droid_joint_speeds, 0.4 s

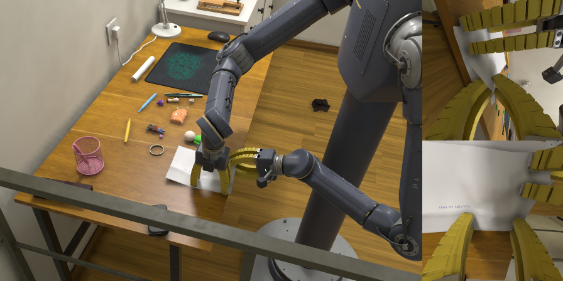R joints 51 1 -82 84 87 -112 45, 473 118 7, 0 0 -100, -94 33 0, 75. L joints -12 23 -46 117 -37 -40 -22, 410 44 26, 89 -34 -31, 28 -13 95, 0. Camera 564 940 953, -7 -73 -68, -100 5 5

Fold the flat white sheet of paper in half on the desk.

[0.00, 0.00, 0.00, 0.00, 0.00, 0.00, 0.00, 0.33, 0.01, 0.01, -0.01, 0.03, 0.04, -0.03, -0.02, 0.82]
